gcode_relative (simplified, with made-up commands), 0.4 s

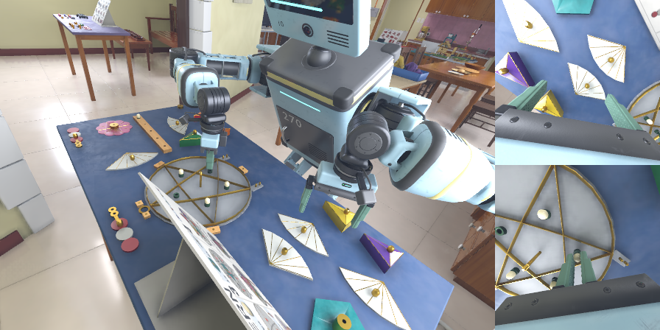R 460 -66 39, 0 0 -100, -64 -76 0, 13. L 381 308 108, 0 0 -100, 57 -82 0, 110. Base. Camera 811 449 495, -58 -57 -58, -76 63 14

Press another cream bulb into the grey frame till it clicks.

T1 G91 G1 X-0.6 Y0.5 Z-13.1 A0.0 B0.0 C0.0 S0.0
